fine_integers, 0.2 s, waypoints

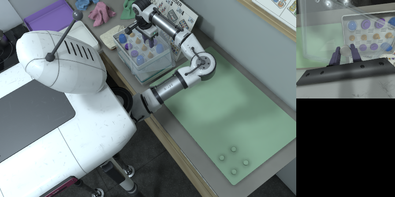R 556 295 298, 0 0 -100, -14 99 0, 31. Base. Camera 175 -487 1261, 19 47 -86, 83 -55 -12
55649,29485,29800,-2203,31331,-58,3075,0,0,0

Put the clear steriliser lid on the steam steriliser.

55652,36697,28800,-7114,30580,58,26,1,0,2
